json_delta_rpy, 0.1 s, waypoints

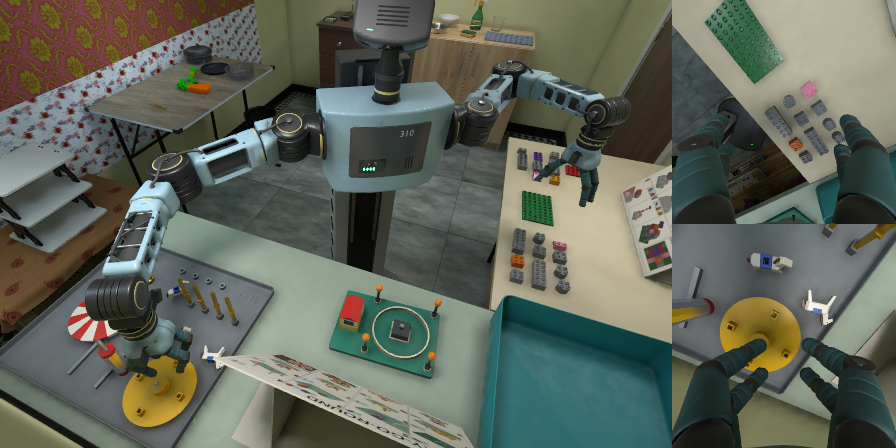R 466 -529 890, -1 2 -100, 2 100 2, 36, tips 18 -26 131, 19 26 131, -19 26 131, -19 -26 131. L 169 504 977, 0 -1 -100, 92 39 0, 112, tips 19 66 131, 19 -66 131, -19 -66 131, -19 66 131. Base. Camera 838 -254 1575, -72 12 -69, 16 99 1

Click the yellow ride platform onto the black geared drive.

{"right": {"position": {"x": 5.3, "y": -30.0, "z": -13.9}, "rotation": {"roll": -0.8, "pitch": -0.3, "yaw": 0.0}, "thumb": {"thumb_x": 0.0, "thumb_y": -0.2, "thumb_z": 0.0}, "index": {"index_x": 0.0, "index_y": -0.1, "index_z": 0.1}, "middle": {"middle_x": 0.0, "middle_y": 0.1, "middle_z": -0.1}, "ring": {"ring_x": 0.0, "ring_y": 0.4, "ring_z": -0.1}}, "left": {"position": {"x": -0.3, "y": 0.9, "z": -0.2}, "rotation": {"roll": 0.0, "pitch": 0.1, "yaw": 0.0}, "thumb": {"thumb_x": 0.0, "thumb_y": 0.1, "thumb_z": 0.0}, "ring": {"ring_x": 0.0, "ring_y": 0.1, "ring_z": 0.0}}, "base": {"forward": 0.1, "left": 0.1, "turn_left": 0.0}}
